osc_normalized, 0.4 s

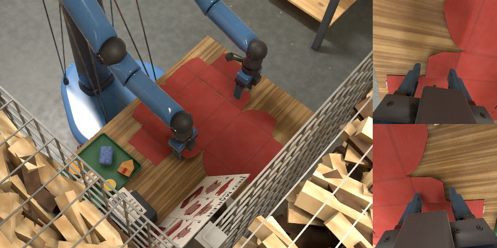R 611 -189 812, 0 11 -99, 1 -99 -11, 59. L 606 143 812, 0 -12 -99, 1 -99 12, 60. Base. Camera 1129 -846 2503, -30 38 -87, 74 67 4

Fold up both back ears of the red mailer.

[0.002, 0.058, -0.086, 0.025, -0.005, 0.000, -0.27, 0.002, -0.055, -0.099, -0.020, 0.003, -0.002, -0.28, 0.000, 0.000, 0.000]
